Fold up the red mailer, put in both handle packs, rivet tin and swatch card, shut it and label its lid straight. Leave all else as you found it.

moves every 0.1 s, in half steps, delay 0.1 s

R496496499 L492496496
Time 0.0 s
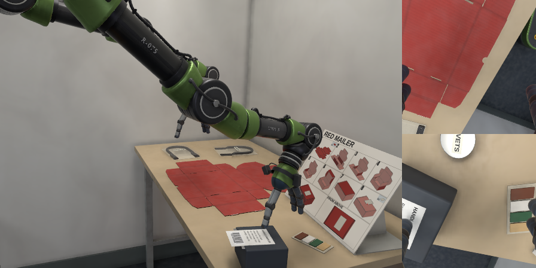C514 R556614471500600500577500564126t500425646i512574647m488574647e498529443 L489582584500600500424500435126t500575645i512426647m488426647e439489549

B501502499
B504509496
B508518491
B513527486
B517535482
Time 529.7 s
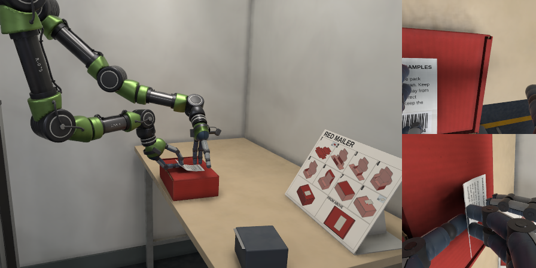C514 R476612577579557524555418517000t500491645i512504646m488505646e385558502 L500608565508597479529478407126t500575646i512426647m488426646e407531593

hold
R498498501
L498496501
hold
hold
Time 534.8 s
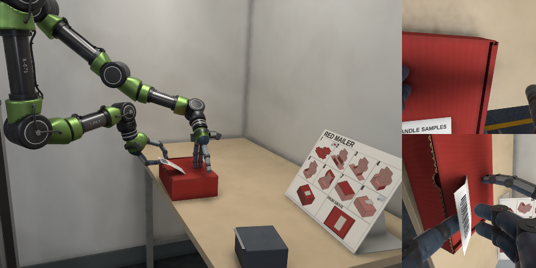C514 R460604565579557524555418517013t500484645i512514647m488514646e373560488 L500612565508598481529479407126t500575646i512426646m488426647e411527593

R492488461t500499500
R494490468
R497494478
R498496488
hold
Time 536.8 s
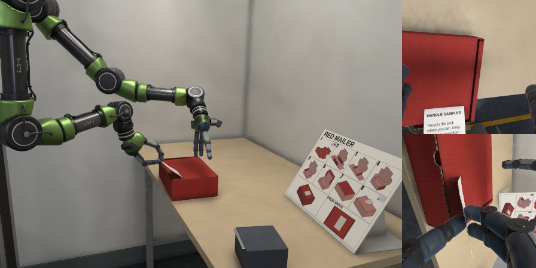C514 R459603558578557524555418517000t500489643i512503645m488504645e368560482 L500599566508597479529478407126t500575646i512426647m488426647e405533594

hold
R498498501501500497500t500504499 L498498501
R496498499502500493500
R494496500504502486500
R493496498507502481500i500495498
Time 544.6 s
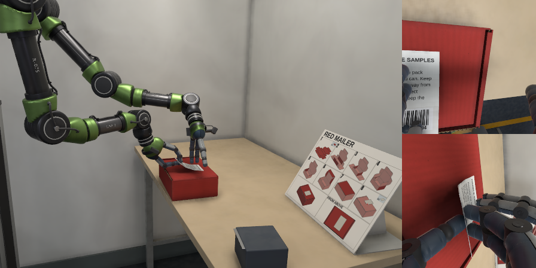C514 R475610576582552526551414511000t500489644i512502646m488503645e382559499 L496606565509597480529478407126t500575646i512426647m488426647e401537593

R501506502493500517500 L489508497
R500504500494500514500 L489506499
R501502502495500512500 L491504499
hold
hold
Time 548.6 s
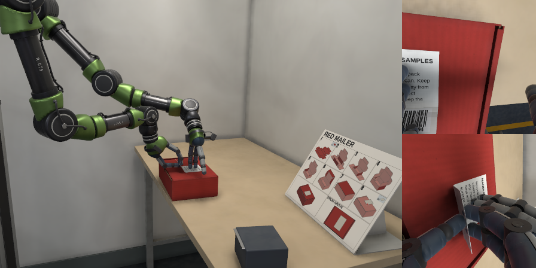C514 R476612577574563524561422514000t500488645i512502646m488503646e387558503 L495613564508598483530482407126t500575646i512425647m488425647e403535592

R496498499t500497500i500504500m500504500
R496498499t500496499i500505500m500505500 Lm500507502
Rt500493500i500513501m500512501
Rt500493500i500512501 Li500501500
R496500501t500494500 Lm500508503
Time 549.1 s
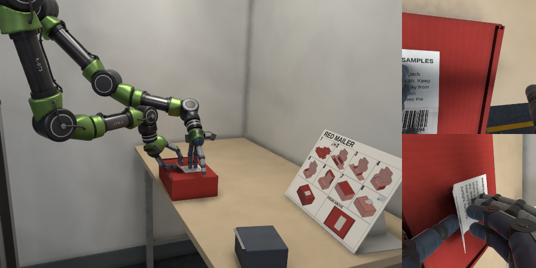C514 R475611576574563524561422514014t500480645i512510646m488511646e386558502 L495613564509598484530482406126t500575646i512426647m488426646e403535592

Rt500496500m500504500
Li500501500
Ri500501500
L492518501i500501500
Rt500501500
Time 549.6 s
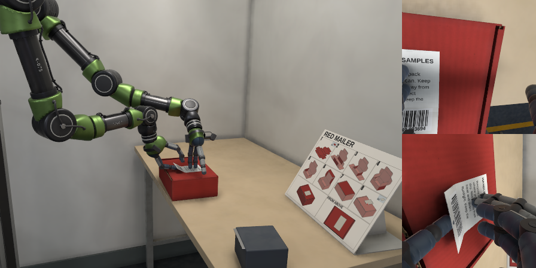C514 R475611576574563524561422514026t500474646i512517647m488517647e386558502 L495613564509598484530482406126t500575646i512426647m488426646e403535592

hold
Rt500502500
hold
Rt500502499
hold
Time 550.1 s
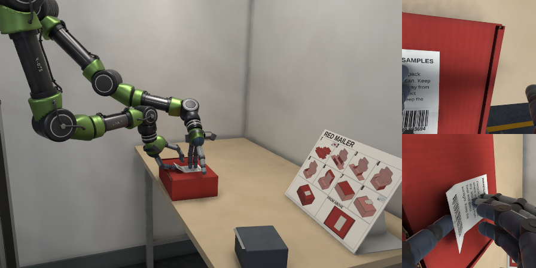C514 R475611576574563524561422514024t500476646i512517647m488517647e386558502 L495613564508598483530482406126t500575646i512426646m488426646e403535592

R498498501
R497498499t500501500
R496498499 Lm500509504
R493498498
R493498498
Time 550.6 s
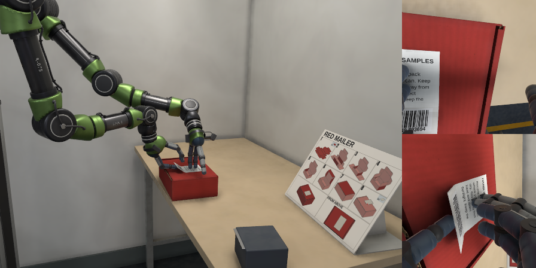C514 R475611576574563524561422514023t500477645i512517647m488517647e386558502 L495613564508598483530482407126t500575646i512426646m488426646e403535592

R493498498t500502500
R493498498 Li500499500
R493498498 Li500499500m500509503
R493496498t500502499 Li500500501
R493496498 Li500501500
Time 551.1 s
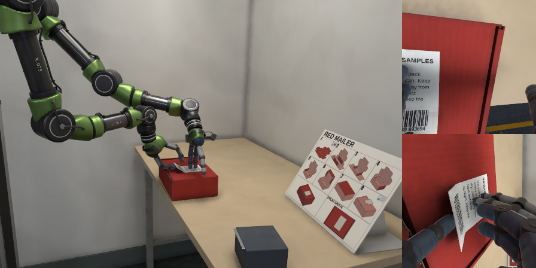C514 R474611576574562524561422514023t500477646i512517647m488517647e385558502 L495613564508598483531482407126t500575646i512425646m488426647e403535592

R500500500 Li500501500
R501500502
hold
hold
hold
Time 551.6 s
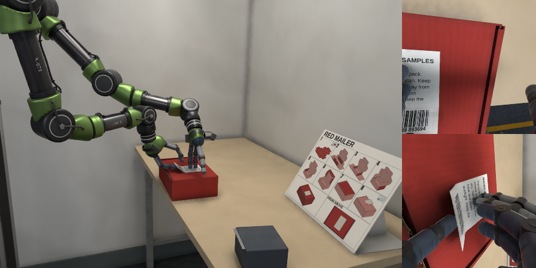C514 R474611576574563524561422514022t500478645i512517647m488517647e386558502 L495613564508598483530482406126t500575646i512426646m488426647e403535592

hold
R500500500499500503500 Lm500509503
R500500500497500505500t500499500
R500500500497500509500
R501502502497500511500
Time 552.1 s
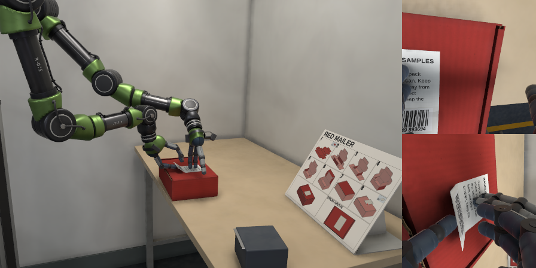C514 R474611576573565523563424515022t500478645i512517647m488517647e386558502 L495613564508598483530482406126t500575646i512426647m488426647e403535592

R501502502496500514500
R501502502495500512500
R501500502495500512500t500499500
R500500500495500512500
R500500500498500513500
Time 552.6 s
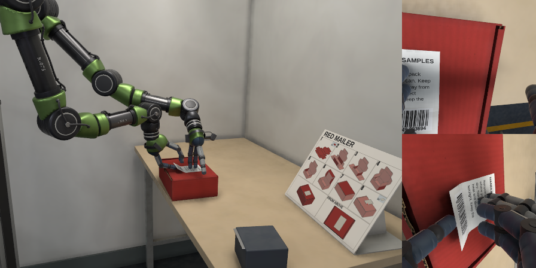C514 R474612576567571521569430517023t500477645i512517647m488517647e389557505 L495613564508598483530482406126t500575646i512426646m488426646e403535592

R498500501496500514500
R498502501495500512500t500501500
R498500501495500512500t500503500
R496500499497500509500t500505500
R496500499499500509500
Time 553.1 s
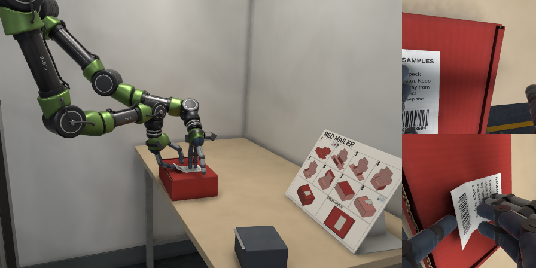C514 R473612576560577519575437518021t500479645i512517647m488517647e392556508 L495613564508598483530482406126t500575646i512426646m488426646e403535592

R493502498499500509500
R495500497498500507500
R496500499498500507500
hold
R500500500499500503500
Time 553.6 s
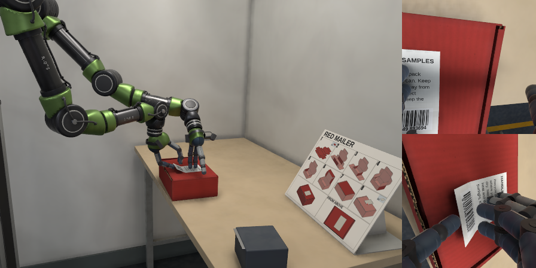C514 R472612576556580519578441519018t500482645i512517647m488517647e393556508 L495613564508598483530482406126t500575646i512426646m488426646e403535592

R500500500
hold
hold
hold
Li500500501
R501502502 Lm500509504
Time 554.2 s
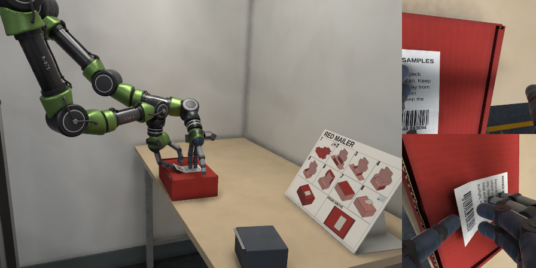C514 R472612576556581518578441519018t500482645i512517647m488517647e394555508 L495613564508598483530482406126t500575646i512426646m488426646e403535592

hold
hold
hold
hold
R497500499 Li500500499
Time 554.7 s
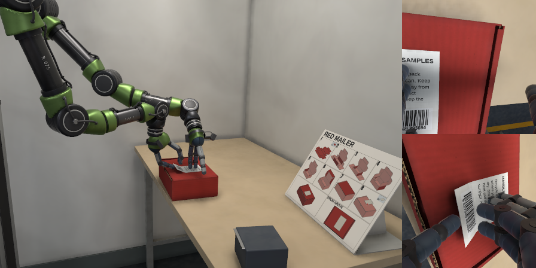C514 R472612576556581518578441519018t500482645i512517647m488517647e394555509 L495613564509598483530482406126t500575646i512426647m488426647e403535592

R493498498
R491498497 Lm500509503
R491498497
R491498497
R491498497
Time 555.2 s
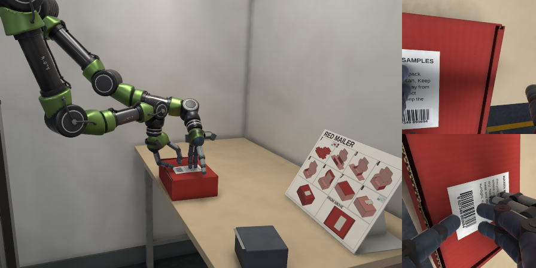C514 R471612575556581518578441519018t500482645i512517647m488517647e393556508 L495613564508598483530482406126t500575646i512426646m488426647e403535592

R491496497
R491496499 Lm500510502
R491496499
R491498499
hold
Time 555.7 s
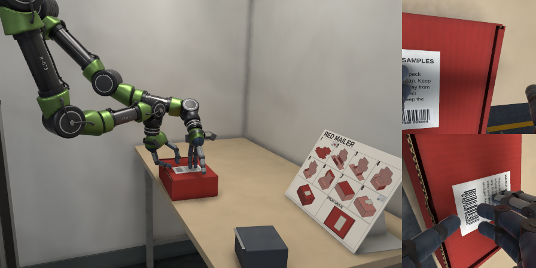C514 R469611575556581518578441519018t500482645i512517647m488517647e391556507 L495613564508598483530482406126t500575646i512426646m488426646e403535592

Lm500509504
hold
hold
R492484496 L492514501i500500501
R482468489499500498500 L492510501
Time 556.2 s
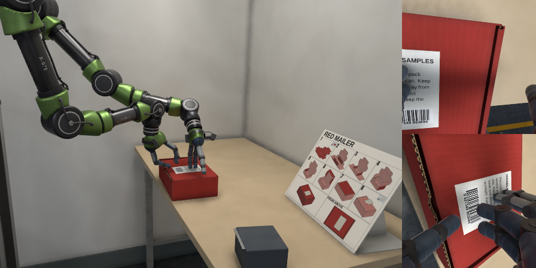C514 R469611575556581518578441519018t500482645i512517647m488517647e391556506 L495613564509598483530482406126t500575646i512426646m488426646e403535592

R469450476502496493500 L490502501491502497500m500510504
R462440460506492486500 L492496501i500501500
R463436443508488480500 L494490500491502499500
R469440428509486476500 L500488500m500507503
R475450416509486476500 L507488502494502500500
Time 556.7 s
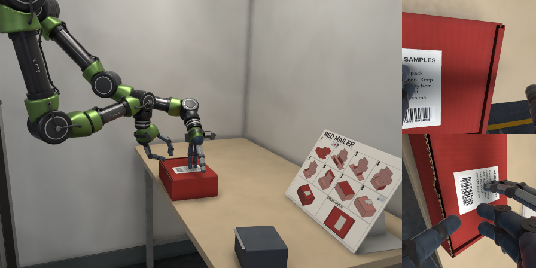C514 R463601568561576523573435521018t500482645i512517647m488517647e383559499 L495612565508598481529479407126t500575646i512427647m488432649e401537593

R482460411509488476500 L514492504496502501500m500497499
R488470422507490481500 L514496506i500499500m500493497
R493480439506494486500 L512500505m500492497
R497490463503496491500
hold
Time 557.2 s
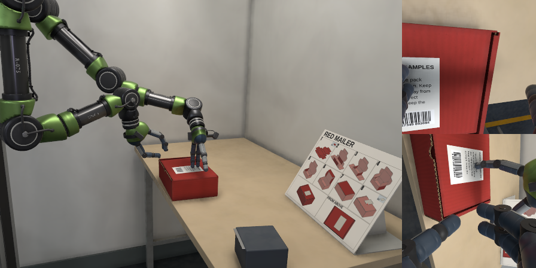C514 R460593552568565533562424522018t500482645i512517647m488517647e369560484 L498611565507597479529477407126t500575646i512426647m488428648e406532594

hold
hold
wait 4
L496500499
R496498499
hold
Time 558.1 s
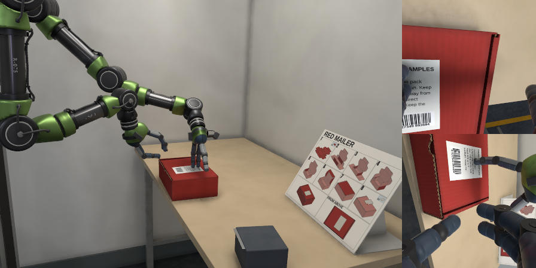C514 R460593551569564533560423522018t500482645i512517647m488517647e366559482 L498611566508597479529477407126t500575646i512426647m488426647e407531594

hold
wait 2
L498502501
L498508501
L498514501
L496518499
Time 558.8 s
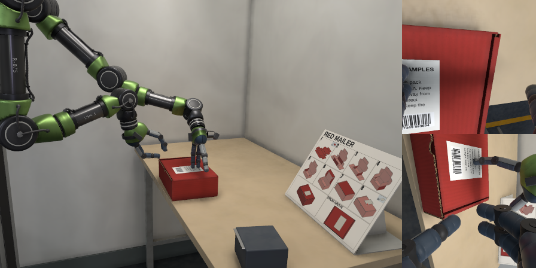C514 R460593551569564533560423522018t500482645i512517647m488517647e366559482 L498612565508597479529477407126t500575646i512426647m488426647e407531594

L496520501i500501500
Lm500501500
Li500503500
L493516504i500503501
Li500503501
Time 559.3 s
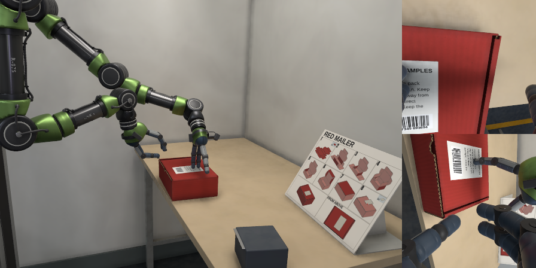C514 R460593551569564533560423522018t500482645i512517647m488517647e366559482 L498613565507598482530481406126t500575646i512424646m488425646e410528593

R501500502 Li500503502
Li500504502m500502501
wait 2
L490516503i500504502m500502501
hold
Li500505502m500503501
hold
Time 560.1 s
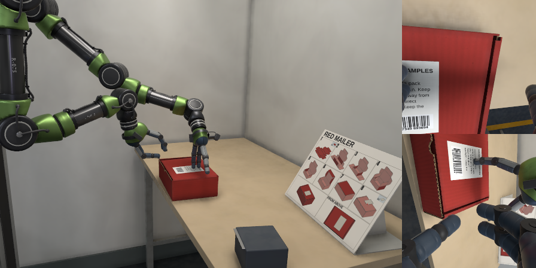C514 R460593551569564533560423522018t500482645i512517647m488517647e367559483 L499613565507598483530482406126t500575646i512425646m488426646e410528593

hold
R499496492t500491500i500509500m500509500 L490506501i500505502
R500490481t500483500i500517500m500517500 L490496501
R502484466t500476500i500524500m500524500 L487484500i500505502
R503478457501500497500t500473500i500527500m500527500 L485472499
R501476449t500473500i500528500m500528500 L475470493m500499500
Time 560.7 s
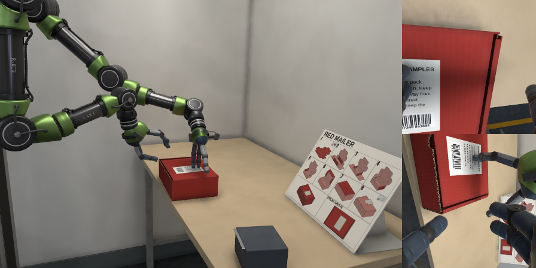C514 R461592548569564533560423522056t500463646i512535647m488535647e365559482 L498612566507598481529480406126t500575646i512428648m488428647e408530593

R497476446t500475500i500528499m500526500 L461476489i500498500
R499476446t500478500i500522500m500526499 L451488486i500497499
R501478445499500498500i500514500 L450496487i500497499
R504478446t500490499i500509499 L451500486i500498499
R504478446501500497500 L451502486
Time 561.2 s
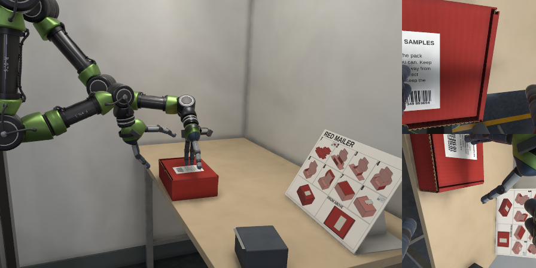C514 R461587536570563534559423522126t500429646i512570647m488573646e360559480 L490608563508597479529478407126t500575646i512427647m488426647e397540593

R502476447t500497500 L451502484
R500478448501502497500 L451502484
R500480456i500501500 L460504486
R500486466 L470508491
R500492481499500498500
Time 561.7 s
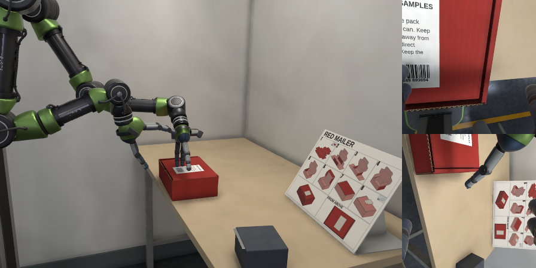C514 R462582526571562534558422521126t500425646i512574646m488574646e355558481 L481609560508597479529477407126t500575646i512426647m488426647e387547592

R499496492
R499498498
hold
hold
L496500501
L496508501
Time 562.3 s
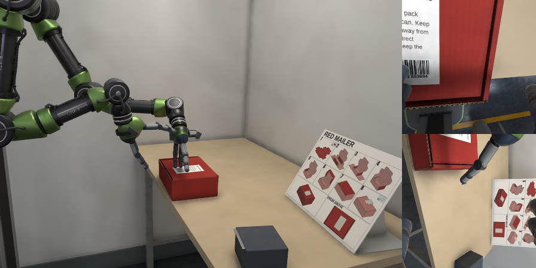C514 R462582524571562534558421521126t500425646i512574646m488574646e354558481 L480610560508597479529477407126t500575646i512426647m488426647e385548592

L498520501
L498526501
L498528501
L498526501
L496524501498500501500i500501500
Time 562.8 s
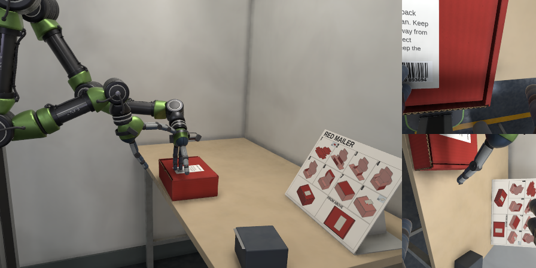C514 R462581524571561534558421521126t500425646i512574646m488574646e354557481 L480613560508598480529479407126t500575646i512425646m488426647e386547591

hold
L495518504
Li500502501
Li500503501
hold
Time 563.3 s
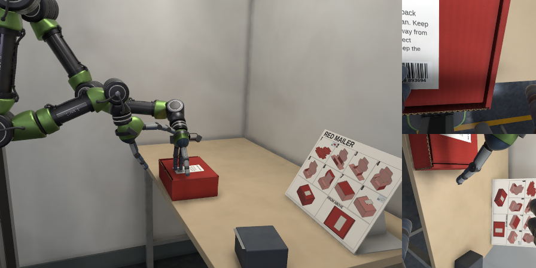C514 R462582524571561534558421521126t500425646i512574646m488574646e354558482 L480613560507598482530481406126t500575646i512425646m488426647e387547591

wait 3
Li500503502
hold
hold
L494496502
L495472504
L489440510492500496500i500503501
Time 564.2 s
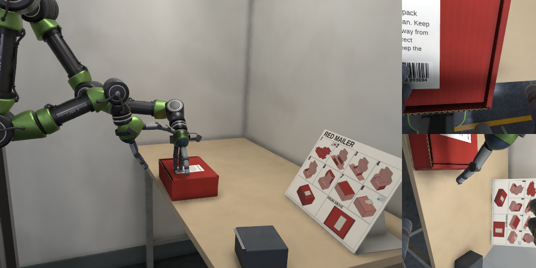C514 R462582524571561534558421521126t500425646i512574646m488574646e354558482 L480613560507598482529481406126t500575646i512426647m488426647e386547591

L477408520497498490500i500501500
L457402537502498487500i500499499
L443408552505498484500i500498499
L435424567507496483500i500498499
L432434576508496485500
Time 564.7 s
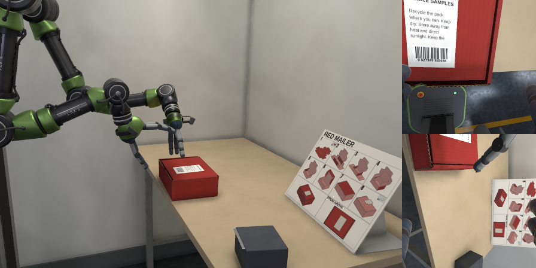C514 R462582524571561534558421521126t500425646i512574646m488574646e354558481 L473595568516597482529478407126t500575646i512427647m488426647e373554594

L433444585508496487500
L432450589508498487500
L431458592506498487500
L431464593507498489500
L430470596507496489500
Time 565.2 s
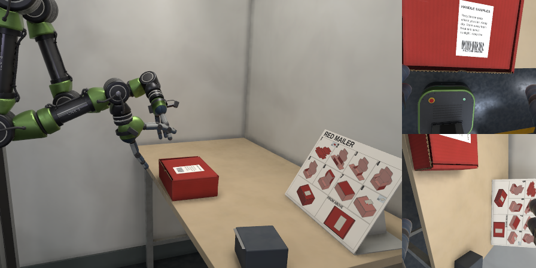C514 R462582524571561534558421521126t500425646i512574646m488574646e354558482 L460585586526596487529480406126t500575646i512426647m488426647e358558596

L431474598507496489500
L431478600507498489500
L431482600507498489500
L431488600506498492500
L433494597506498492500
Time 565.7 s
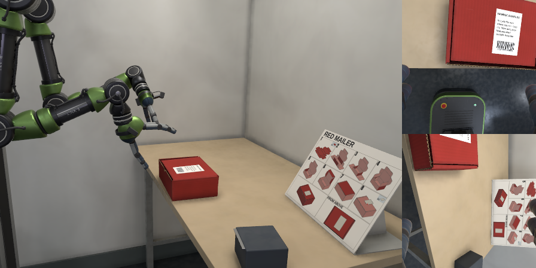C514 R462582524571561534558421521126t500425646i512574646m488574646e354558482 L447580605534594491529481406126t500575646i512426647m488426647e348559597

L443498583504498494500
L455500563504498494500
L472498538
hold
hold
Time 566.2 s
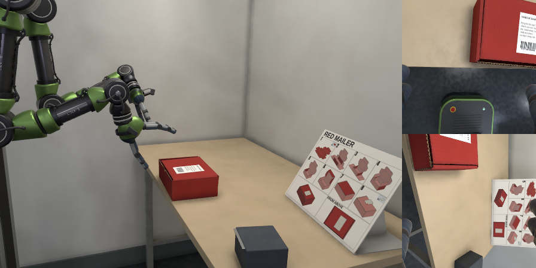C514 R462582524571561534558421521126t500425646i512574646m488574646e354558482 L438580619538592494529482406126t500575646i512426647m488426647e343560596

hold
hold
hold
hold
hold
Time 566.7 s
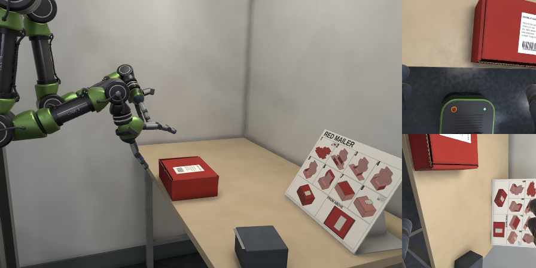C514 R462582524571561534558421521126t500425646i512574646m488574646e354558482 L438580619538592494529482406126t500575646i512426647m488426647e343560596

hold
hold
hold
hold
hold
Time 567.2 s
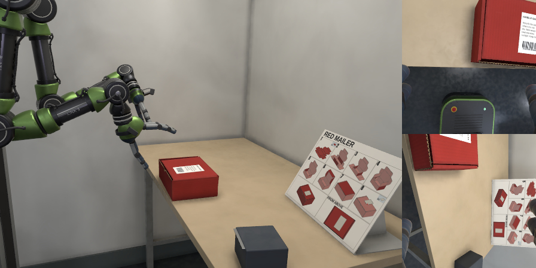C514 R462582524571562534558421521126t500425646i512574646m488574646e354558482 L438580619538593494529482406126t500575646i512426647m488426647e343560596

done
